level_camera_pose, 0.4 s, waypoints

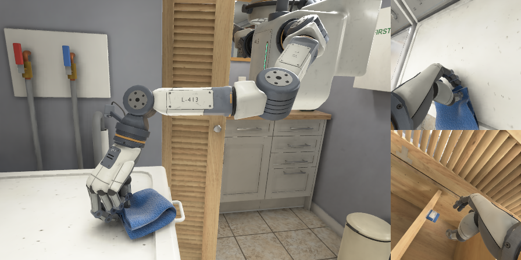R -143 86 1127, -98 12 -16, 16 1 -99, 59, tips 15 10 124, 24 84 126, 6 83 125, -10 40 66, -22 39 59. L -147 290 432, 17 97 18, 64 -24 73, 19, tips 15 -29 125, 24 -62 125, 7 -63 126, -10 -41 66, -21 -39 60. Camera 1256, 1 26 96, 100 -4 0
R464522532402512484516501401059t500500500i500500500m500500500r500500500l500500500 L463573358517597518564476573019t500500500i500500500m500500500r500500500l500500500

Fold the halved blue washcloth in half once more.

Rt500499500 L464571359508599509565488575002t500491499i499509499m500510499
